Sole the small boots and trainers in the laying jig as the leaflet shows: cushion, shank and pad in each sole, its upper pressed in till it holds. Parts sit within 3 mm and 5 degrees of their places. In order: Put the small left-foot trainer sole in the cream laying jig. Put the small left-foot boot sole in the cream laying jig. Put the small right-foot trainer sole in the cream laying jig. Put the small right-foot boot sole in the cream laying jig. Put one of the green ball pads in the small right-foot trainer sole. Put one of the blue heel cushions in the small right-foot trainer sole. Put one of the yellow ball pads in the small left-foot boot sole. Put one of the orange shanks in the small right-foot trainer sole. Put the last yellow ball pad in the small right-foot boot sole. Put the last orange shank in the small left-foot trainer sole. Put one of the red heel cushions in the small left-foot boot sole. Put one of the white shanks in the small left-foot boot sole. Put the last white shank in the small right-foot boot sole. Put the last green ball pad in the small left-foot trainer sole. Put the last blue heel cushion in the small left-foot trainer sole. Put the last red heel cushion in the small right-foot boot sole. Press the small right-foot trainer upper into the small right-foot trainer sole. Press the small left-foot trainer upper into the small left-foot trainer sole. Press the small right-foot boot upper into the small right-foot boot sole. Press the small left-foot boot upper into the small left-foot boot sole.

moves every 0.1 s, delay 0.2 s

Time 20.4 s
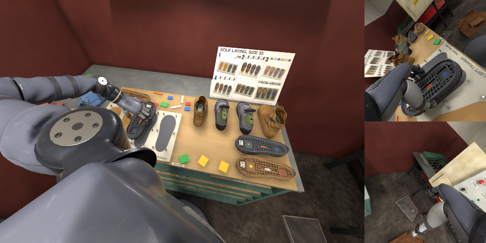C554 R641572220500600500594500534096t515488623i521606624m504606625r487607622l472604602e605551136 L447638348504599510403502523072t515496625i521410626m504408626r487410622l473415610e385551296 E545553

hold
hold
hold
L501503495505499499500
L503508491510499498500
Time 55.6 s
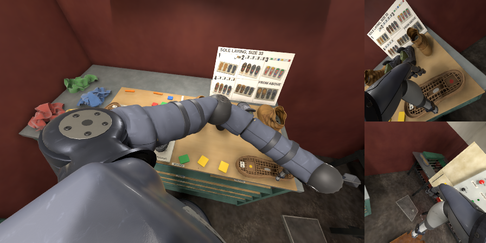C554 R641572220500600500594500534096t515488623i521606624m504606625r487607622l472604602e604551136 L597642294500600500480500402093t515508624i521401626m504399626r488398621l472400605e527582317 E545553

L500520500e496517493
L500516501e495519493
L499509501e497511496
Le499503499
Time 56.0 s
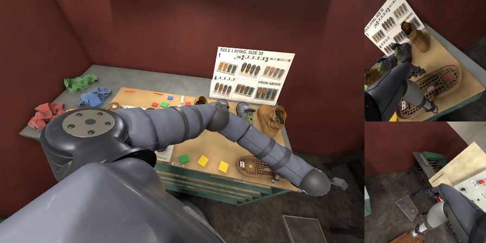C554 R641572221500600500594500534096t515488623i521606624m504606625r487607622l472604602e604551136 L597650294500600500480500402093t515508624i521401626m504399626r488398621l472400605e526588315 E545553

L500500500
Lt500496500i500499499m500503499r500505500l500504502
Li500500499r500506500
Lt500496500i500499499m500504500r500506500l500504502
Lt500496499m500505500r500506500l500504502
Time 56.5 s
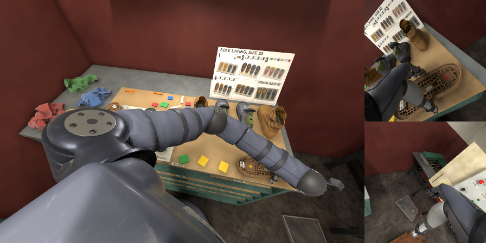C554 R641573221500600500594500534096t515488623i521606624m504606625r487607622l472604602e604551136 L597652294500600500480500402088t515505625i521402627m504401625r488401621l472402606e525590314 E545553

Lt500496500m500505500r500501500l500504502
Lt500495500i500496498m500505500l500504502
Lt500494500i500492498m500505500l500504501
Lt500499500m500501500l500505501
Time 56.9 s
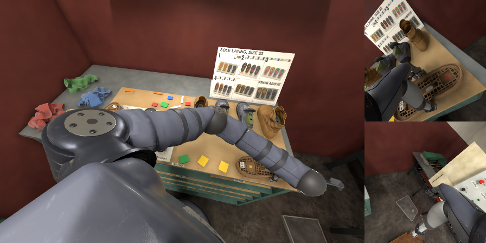C554 R641572220500600500594500534096t515488623i521606624m504606625r487607622l472604602e604551136 L597652294500600500480500402080t515500624i521405627m504406625r488405621l472408608e525590313 E545553

Lt501487501i500499500m500504500r500503501l500496498
Lt501473499i500511502m500508499r500504501l500494498
Lt502462495i500518503m500511499r500506501
Lt501465495i500514502m501513499
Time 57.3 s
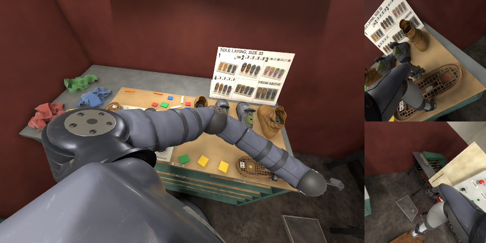C554 R641572221500600500594500534096t515488623i521606624m504606625r487607622l472604602e604551136 L597652294500600500480500402080t515498624i521398626m504407625r488405621l472411609e525590314 E545553

L500499500t500465494i500513501m501517498l500502501
L500493500
L500486500
L500480501t499466494m501517499
